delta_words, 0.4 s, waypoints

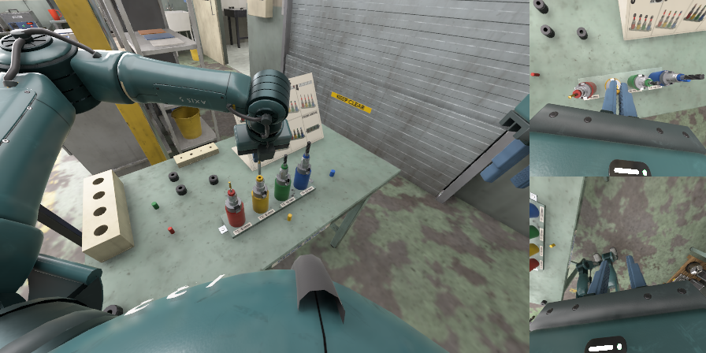R 391 215 209, 0 100 0, 95 -1 -32, 31. L -15 309 370, -10 90 42, 97 0 24, 6. Base. Head 12 46. Camera 1319, 0 72 70, 100 0 0

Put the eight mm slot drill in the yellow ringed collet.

R right 0 L down 10 tipaway 0 close 5 B500500500 E500500
